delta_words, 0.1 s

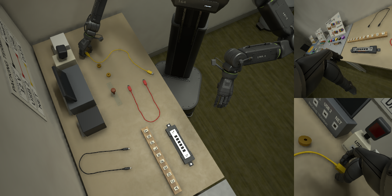R -373 1183 861, 0 100 0, -76 0 -65, 33, tips 13 16 104, 20 63 105, 6 62 105, -8 34 55, -18 33 50. L 337 945 449, 0 100 0, 23 0 97, 81, tips 13 10 103, 18 -89 104, 3 -89 105, -11 -90 102, -24 -88 86. Base. Camera 1198, 1 91 42, 100 -1 0

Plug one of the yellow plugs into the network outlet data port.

R close 6t500503500i500497500m500495500r500500500l500500499 L right 0 tipaway 0 B500500500
